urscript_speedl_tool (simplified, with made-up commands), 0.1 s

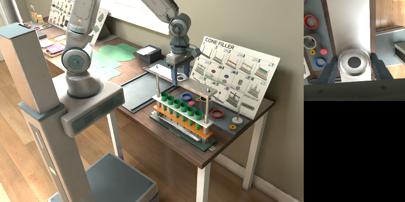R 78 559 931, 0 100 0, -74 0 -67, 58. Base. Camera 832, -4 58 81, 100 7 0

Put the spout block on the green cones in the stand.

speedl(in_tool([0.000, 0.000, 0.069, 0.00, 0.00, 0.00]), a=5)
rq_move(144)
set_base([0.000, 0.000, 0.00])
